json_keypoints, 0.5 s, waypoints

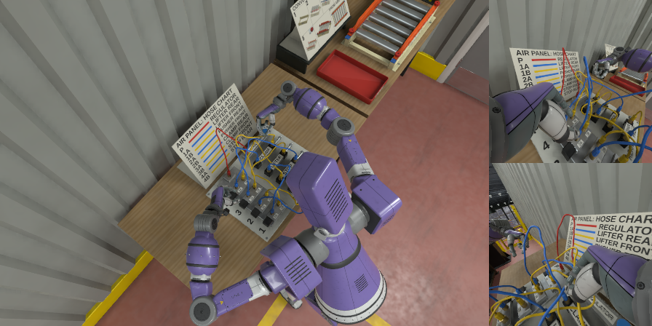R 580 -121 1023, -60 45 -66, 61 79 0, 0, tips 16 43 120, 17 54 121, 6 44 72, -10 40 65. L 426 156 1025, -18 -69 -70, -97 25 -1, 14, tips 15 -26 125, 15 -67 125, 6 -44 74, -10 -40 66. Base. Camera -8 394 2370, 36 -24 -90, -60 -80 -2
{"right": {"points": [651.9, -175.9, 1102.2, 574.3, -129.3, 1022.8, 586.5, -113.4, 1022.7], "thumb": [16.2, 42.5, 119.8], "index": [16.9, 54.1, 121.3], "middle": [6.2, 43.9, 72.0], "ring": [-9.9, 40.4, 64.9]}, "left": {"points": [447.5, 238.7, 1108.9, 409.6, 159.9, 1025.0, 442.6, 151.2, 1025.1], "thumb": [14.6, -26.3, 124.5], "index": [14.8, -67.0, 125.1], "middle": [6.4, -44.0, 74.0], "ring": [-10.2, -40.2, 66.3]}, "base": [0.0, 0.0, 0.000]}

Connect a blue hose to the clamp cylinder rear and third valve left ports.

{"right": {"points": [622.4, -191.9, 1218.3, 540.7, -150.5, 1139.1, 560.6, -124.5, 1138.9], "thumb": [15.4, 27.3, 124.2], "index": [14.9, 66.5, 125.5], "middle": [6.2, 43.7, 74.3], "ring": [-9.9, 40.3, 66.7]}, "left": {"points": [407.5, 250.2, 1223.7, 369.2, 171.3, 1140.1, 402.0, 162.5, 1140.3], "thumb": [14.4, -26.0, 124.5], "index": [14.7, -66.6, 125.1], "middle": [6.3, -44.0, 74.3], "ring": [-10.2, -40.2, 66.4]}, "base": [0.0, 0.1, 0.000]}
